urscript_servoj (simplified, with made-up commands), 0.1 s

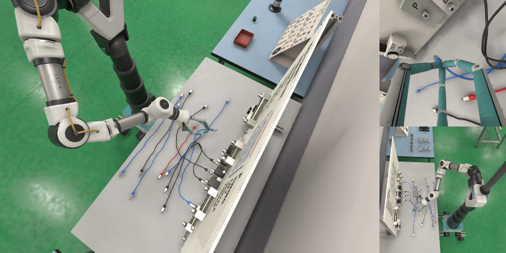R joints 51 40 -109 100 -22 -40 -82, 567 -13 89, 68 39 -62, -54 -31 -79, 0, tips 0 -6 198, 5 2 198, -6 2 198. Torso joints 527. Base. Camera 709 -396 1038, -22 33 -92, 81 59 2
servoj([0.8885, 0.6992, -1.9018, 1.7412, -0.3888, -0.7011, -1.4368])
rq_move(255)
set_thumb([0.000, -0.006, 0.198])
set_index([0.005, 0.002, 0.198])
set_middle([-0.006, 0.002, 0.198])
set_torso([0.527])
set_base([0.000, 0.000, 0.0000])

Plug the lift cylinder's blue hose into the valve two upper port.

servoj([0.8874, 0.7325, -1.8604, 1.7922, -0.3219, -0.8776, -1.3882])
rq_move(227)
set_thumb([0.000, 0.011, 0.191])
set_index([-0.016, -0.009, 0.187])
set_middle([0.016, -0.009, 0.187])
set_base([0.000, 0.000, -0.0001])
